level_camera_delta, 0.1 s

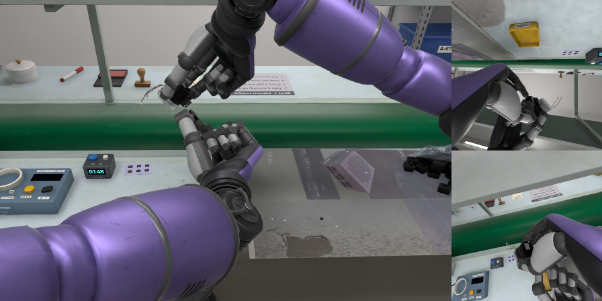R -109 375 787, -67 74 -6, 35 39 85, 49, tips 26 43 217, 41 118 219, 11 118 218, -18 75 98, -39 74 89. L -70 418 730, -42 -43 80, -45 -67 -60, 7, tips 30 -58 196, 30 -104 198, 11 -79 110, -18 -75 98, -39 -73 89. Camera 626, 1 57 82, 100 -1 0

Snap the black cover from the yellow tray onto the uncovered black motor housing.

R500500500500500500485t502523494i498487497m500489496r500501499l501500500 L500500500500500500493t502483493i503515493m500500500r499500500l501500500
